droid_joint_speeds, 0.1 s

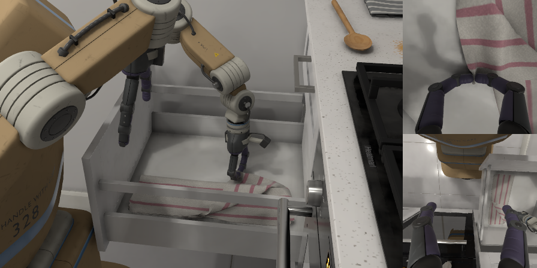R joints 164 -17 -114 47 56 116 -151, 327 44 834, -12 0 -99, 0 100 0, 126, tips 0 -74 146, 0 74 147. L joints -40 137 35 96 -50 15 -147, 495 394 447, 7 -2 -100, -29 -96 0, 0, tips 0 16 129, 0 -1 129. Torso joints 59. Camera 543 -623 1245, -13 83 -55, 99 15 0

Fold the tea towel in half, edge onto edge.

[0.00, 0.00, 0.00, 0.00, 0.00, 0.00, 0.00, 0.00, 0.000, 0.000, 0.000, 0.000, 0.000, 0.000, 0.24, 0.17, 0.12, -0.07, -0.30, 0.28, 0.55, 1.00, 0.000, 0.000, 0.000, 0.000, 0.000, 0.000, 0.000]
